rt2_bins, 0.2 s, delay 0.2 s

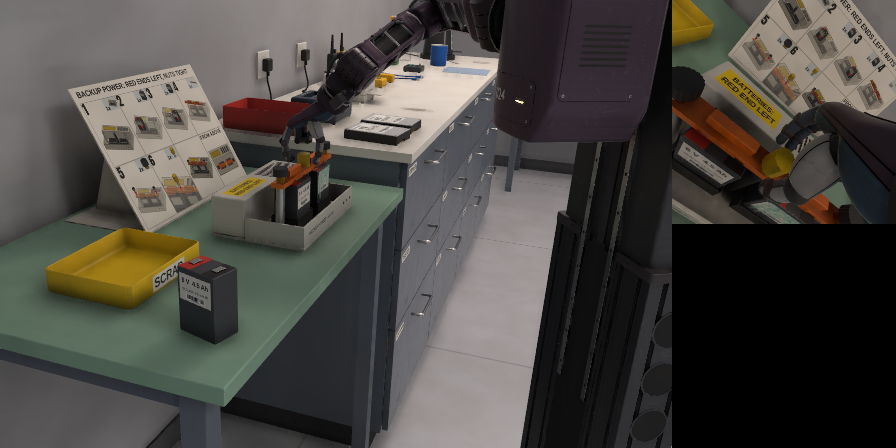R 352 -395 140, 0 0 -100, 86 -51 0, 40, tips 13 13 104, 20 65 105, 5 66 105, -8 33 56, -18 33 50. Base. Camera 548 866 484, -19 -92 -35, -98 19 4

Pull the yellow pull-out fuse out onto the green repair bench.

0 128 128 128 128 128 128 161 128 128 128 128 128 128 128 128 128 128 128 128 128 128 128 128 128 128
